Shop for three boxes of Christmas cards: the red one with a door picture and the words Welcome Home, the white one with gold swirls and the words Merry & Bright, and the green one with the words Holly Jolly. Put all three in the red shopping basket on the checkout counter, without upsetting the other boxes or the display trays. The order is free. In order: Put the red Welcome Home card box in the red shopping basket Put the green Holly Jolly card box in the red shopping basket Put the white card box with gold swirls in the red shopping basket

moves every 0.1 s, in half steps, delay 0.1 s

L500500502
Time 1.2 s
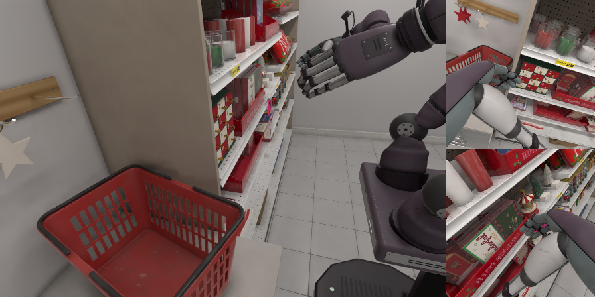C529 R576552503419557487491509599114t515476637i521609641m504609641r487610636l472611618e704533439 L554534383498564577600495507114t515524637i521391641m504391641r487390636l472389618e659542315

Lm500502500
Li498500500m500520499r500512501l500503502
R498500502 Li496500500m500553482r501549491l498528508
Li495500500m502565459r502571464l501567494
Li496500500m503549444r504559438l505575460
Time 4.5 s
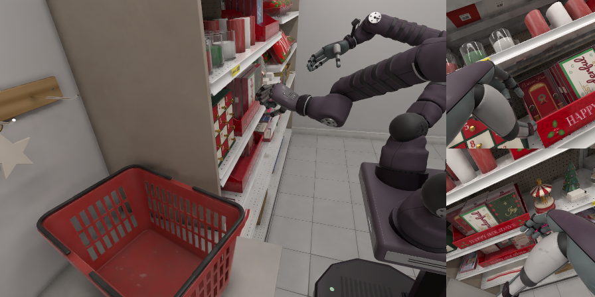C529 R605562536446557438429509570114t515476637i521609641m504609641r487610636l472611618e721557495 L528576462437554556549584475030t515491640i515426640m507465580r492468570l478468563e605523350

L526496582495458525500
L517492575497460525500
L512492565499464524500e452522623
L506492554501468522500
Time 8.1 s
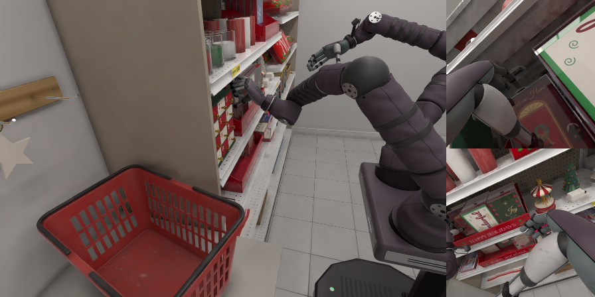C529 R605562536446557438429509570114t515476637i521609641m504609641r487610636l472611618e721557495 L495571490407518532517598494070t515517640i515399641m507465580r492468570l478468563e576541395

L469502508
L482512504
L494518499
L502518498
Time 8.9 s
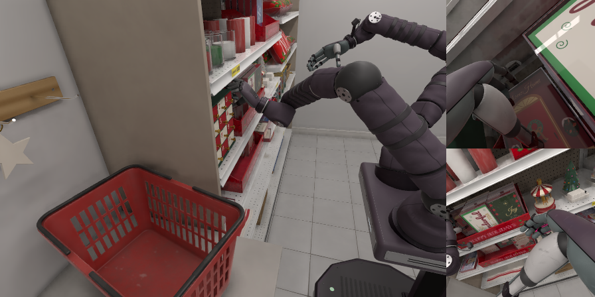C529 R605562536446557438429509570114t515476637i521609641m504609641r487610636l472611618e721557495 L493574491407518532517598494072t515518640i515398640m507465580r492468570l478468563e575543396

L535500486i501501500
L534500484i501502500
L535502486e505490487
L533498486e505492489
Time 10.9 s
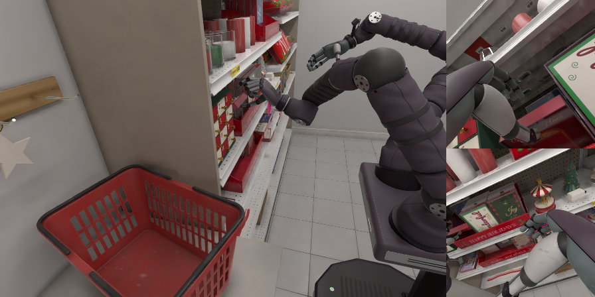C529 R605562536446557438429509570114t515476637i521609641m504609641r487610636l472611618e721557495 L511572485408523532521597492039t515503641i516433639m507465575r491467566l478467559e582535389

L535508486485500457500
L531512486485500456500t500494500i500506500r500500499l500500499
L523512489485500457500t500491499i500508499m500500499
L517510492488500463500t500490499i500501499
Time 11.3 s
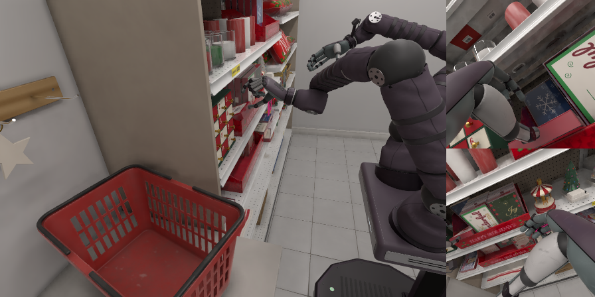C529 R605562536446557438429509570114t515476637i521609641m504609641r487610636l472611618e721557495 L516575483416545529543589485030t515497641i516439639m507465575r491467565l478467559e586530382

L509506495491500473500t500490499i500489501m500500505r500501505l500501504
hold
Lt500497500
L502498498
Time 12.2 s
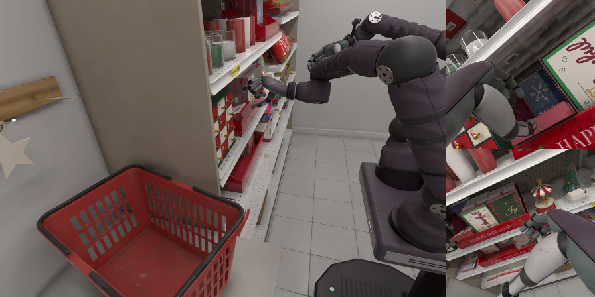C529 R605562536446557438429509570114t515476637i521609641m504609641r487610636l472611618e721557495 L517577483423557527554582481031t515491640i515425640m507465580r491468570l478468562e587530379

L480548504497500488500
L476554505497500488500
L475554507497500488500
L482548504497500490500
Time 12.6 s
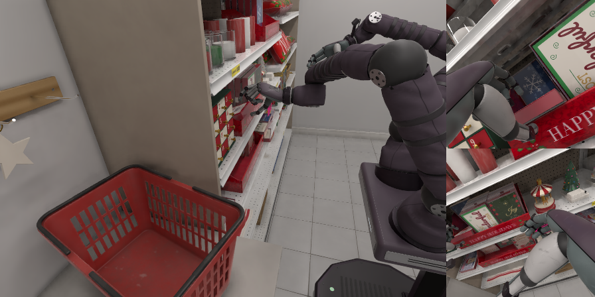C529 R605562536446557438429509570114t515476637i521609641m504609641r487610636l472611618e721557495 L514586484426563525559578480038t515495640i515421640m507465580r491468570l478468562e584532382

L490540501
L498530498498500496500
L502518496
L507508495500500500500
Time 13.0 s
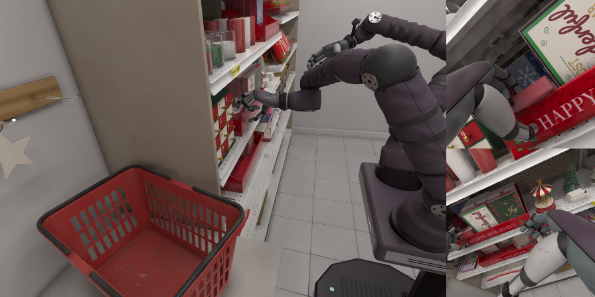C529 R605562536446557438429509570114t515476637i521609641m504609641r487610636l472611618e721557495 L513591484428565525562576478038t515495640i515421640m507465580r491468570l478468562e582533384

L511500493502500502500
L517496492502500504500
L521492489503500506500i499502500
L523492489503500506500
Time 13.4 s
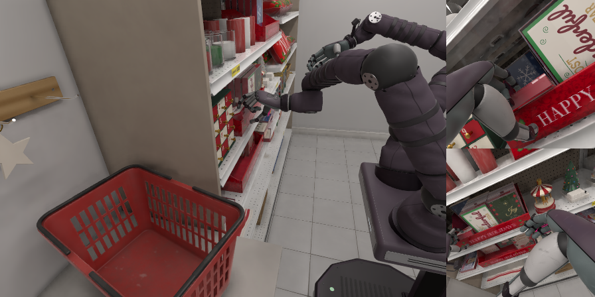C529 R605562536446557438429509570114t515476637i521609641m504609641r487610636l472611618e721557495 L515591484427564525561577479039t515496640i515419640m507465580r491468570l478468562e582533383

L523490489503500506500
Li500503500
L509496495500500504500
Li501503500
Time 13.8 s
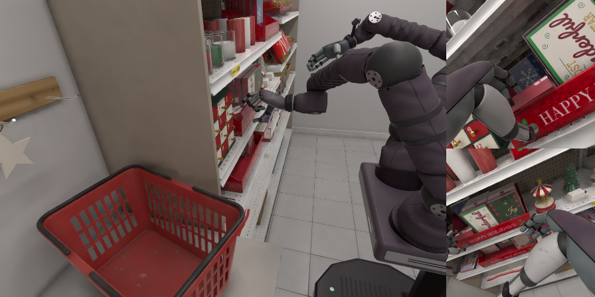C529 R605562536446557438429509570114t515476637i521609641m504609641r487610636l472611618e721557495 L517590483426562526558579480039t515496640i514419641m507465580r491468570l478468562e584532383

Li501503500
hold
Li500504500
L500496498502500504500t500498500
L498490498503500512500t501488500i501514498m500500498r500499498l500500498
L492486501506500519500t501479498i502523495m500500496r500500496l500500497
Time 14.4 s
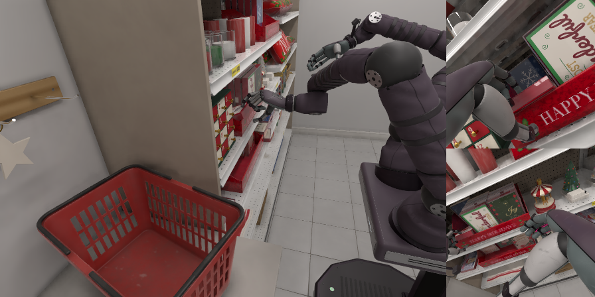C529 R605562536446557438429509570114t515476637i521609641m504609641r487610636l472611618e721557495 L517590483425560526557580480037t515495640i515421641m507465580r491468570l478468562e584532383

L486486504509500525500t502469495i503533490m500500496r500500496
L486490504509502523500t501481496i502523492m500500496r500500496l500499497
L490498503508502519500t501485496i502522491m500500496r500499496l500499497
L492498501506500515500t501485496m500500496l500499497
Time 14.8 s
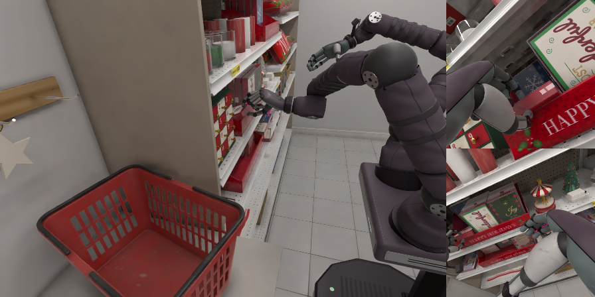C529 R605562536446557438429509570114t515476637i521609641m504609641r487610636l472611618e721557495 L515588483418550528547586483007t516474638i517438637m507465575r491468565l478468558e583533386

L494498501503500510500t502475492i502528489m500500496r500499497l500499497
L496494500t502470489i502529488m500500496r500499497l500499497
L502490498500500500500t503468489i503530488m500500496r500499497l500499497
L507484493500500496500t504467488i503531487m500499497r500499497
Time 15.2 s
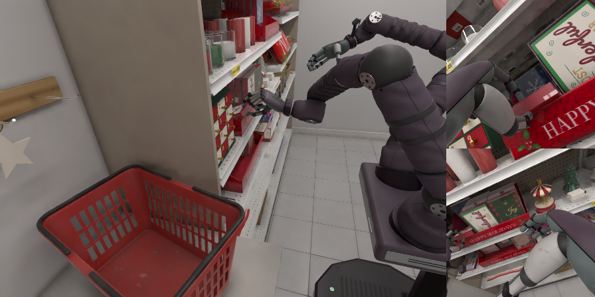C529 R605562536446557438429509570114t515476637i521609641m504609641r487610636l472611618e721557495 L515587484416546529543589485007t516474638i518440638m507465569r491466561l478466555e583534387

L515480494497500494500m500499498r500499498l499499498
L521480489497500492500i502531485m500498498r500498498l499499499
L525482489
L523488489497500494500
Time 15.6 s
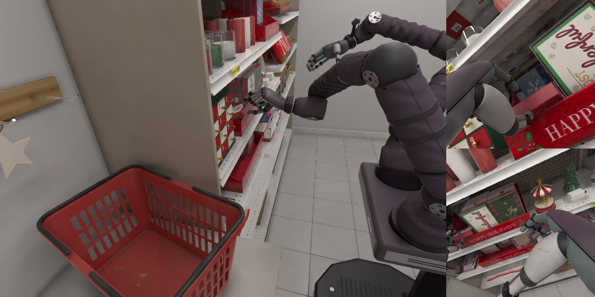C529 R605562536446557438429509570114t515476637i521609641m504609641r487610636l472611618e721557495 L517585483418549529546587484008t516475639i516441639m507463566r491464558l477465552e585532385

L517492492
L511494493t502482495i502516494
Lt501500500i501500500
Lt500502500i500498500
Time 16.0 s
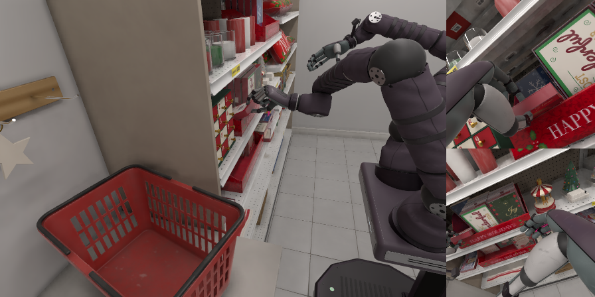C529 R605562536446557438429509570114t515476637i521609641m504609641r487610636l472611618e721557495 L519584482419551528548586483009t515475639i514440639m507462566r491464558l477465552e586531383

Lt500504500i500496500
Lt500509500i500491500m500501504r500502503l500501502
Lt500510500i500491501m500501507r500503507l501502505
Lt500507501i500496501m500501507r500504508l501503507
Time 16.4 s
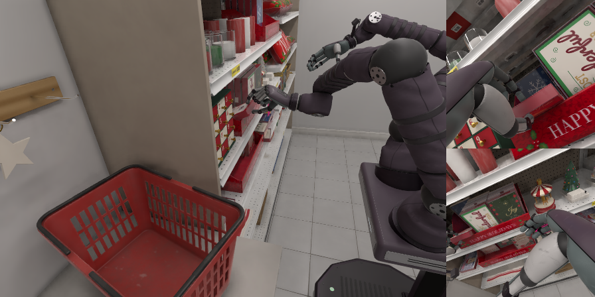C529 R605562536446557438429509570114t515476637i521609641m504609641r487610636l472611618e721557495 L519584482419551528548586483019t515483639i515433640m507463568r491465559l477466553e586531383

Lt500502500m500500507r500501507l501502507
L498502498502500502500t500499500i500501500m500501507r500501505l500501505
L494506501502500504500m500501506r500500504e487510508
L488510501503500506500
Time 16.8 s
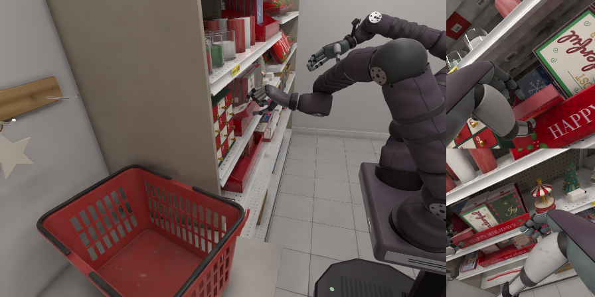C529 R605562536446557438429509570114t515476637i521609641m504609641r487610636l472611618e721557495 L519584482418550528547587483023t515486639i515431640m507465578r491468569l478468562e585531383

L484512504503500508500
L486510502503500508500
hold
L496502498
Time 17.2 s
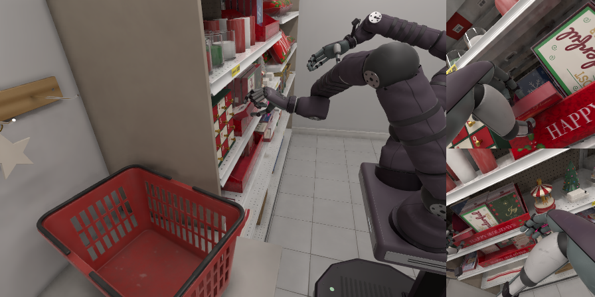C529 R605562536446557438429509570114t515476637i521609641m504609641r487610636l472611618e721557495 L517585483417547529544588484023t515486639i515431640m507465580r491468570l478468562e583533385

hold
hold
hold
L496500498t500496500i500503500
L492502501502500502500t501494500i501506499m500500499r500500499
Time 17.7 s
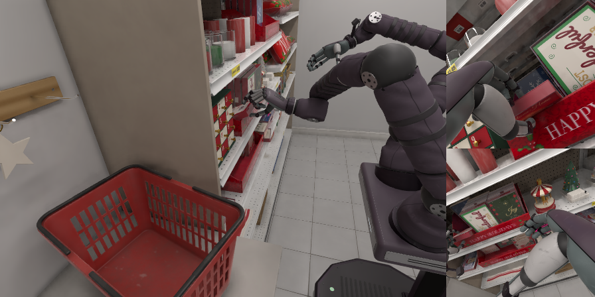C529 R605562536446557438429509570114t515476637i521609641m504609641r487610636l472611618e721557495 L516586483416546529544589485023t515486639i515431640m507465580r491468570l478468562e583533386

Lt500496500i500504500m500500501r500500501
Lt500496500i500504500
Li500503501m500500501r500500501
Lt500497500i500504500
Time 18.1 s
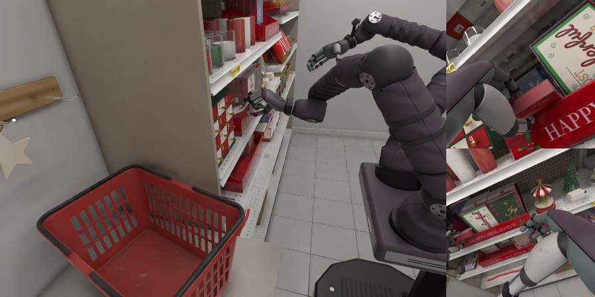C529 R605562536446557438429509570114t515476637i521609641m504609641r487610636l472611618e721557495 L515586483416545530543589485015t515480639i515437640m507465580r491468571l478468562e582534386

Lt500497500i500505500
Lt500496500i500505500
Lt500499500i500501500
Lt501486497i502515494m500500497r500500497l500500499
Lt502472491i504528486m500500496r500500496l500500497
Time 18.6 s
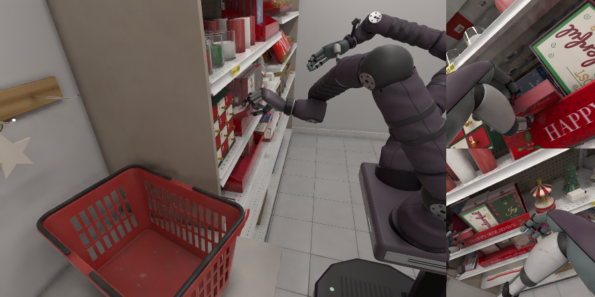C529 R605562536446557438429509570114t515476637i521609641m504609641r487610636l472611618e721557495 L515586483416545530543589485011t515478640i515440641m507465580r491468571l478468562e582534386

L502496496t503464487i505535481m500500496
L505484495m500500496r500500496l500499497
L513468494i501534481m500500496l500499497
L521446491498500498500i504534482m500500496r500499496l500499497
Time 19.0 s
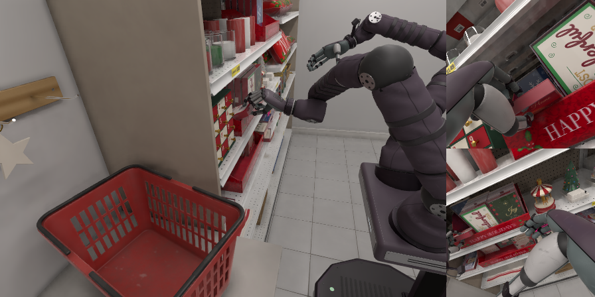C529 R605562536446557438429509570114t515476637i521609641m504609641r487610636l472611618e721557495 L515585483416546529543589485007t515476639i516442640m507465575r491468565l478468558e583533386

L527430487t504466487m500500496r500499497l500499497
L536422484498500496500
L544418481500500496500m500500496r500499497l500499497
L554414477499500494500
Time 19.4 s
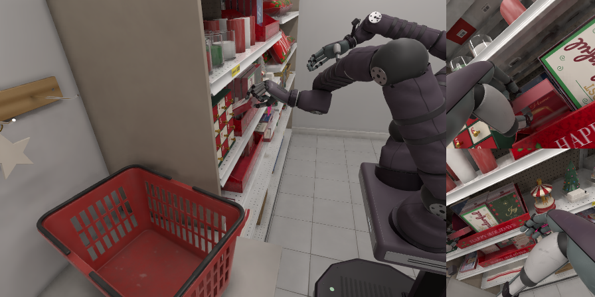C529 R605562536446557438429509570114t515476637i521609641m504609641r487610636l472611618e721557495 L520575482417547529544588484007t515475639i515441640m507465570r491467562l478467555e588529379

L566408476499500494500i505535481m500499497r500499497l500499498
L575406473497500492500
L585410468497500488500m500498498r500498498l499499499
L592418465494500487500
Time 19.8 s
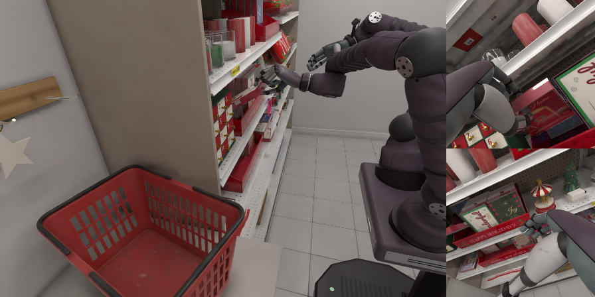C529 R605562536446557438429509570114t515476637i521609641m504609641r487610636l472611618e721557495 L530562478419551528548586483007t515475639i515441640m507464567r491465558l478466553e597524370

L596426462494500483500
L595436467494500483500
L581446468494500485500
L556464479
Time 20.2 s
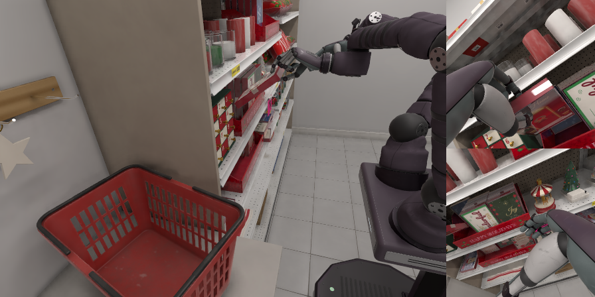C529 R605562536446557438429509570114t515476637i521609641m504609641r487610636l472611618e721557495 L545551473423558527555581481008t515475639i515441640m507463565r491464557l477465552e604522361

L531480486
hold
hold
hold
